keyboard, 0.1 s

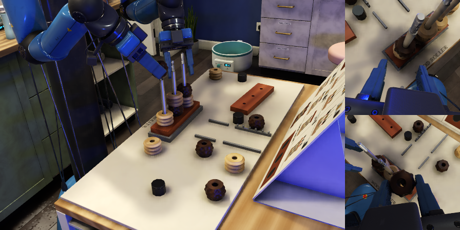R -67 358 851, 60 78 20, 33 -2 -94, 44. L -7 439 1001, 9 84 -53, -99 0 -17, 52. Base. Camera 559, -4 50 86, 100 7 0

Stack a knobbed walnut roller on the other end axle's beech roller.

R> a1 f2 x10
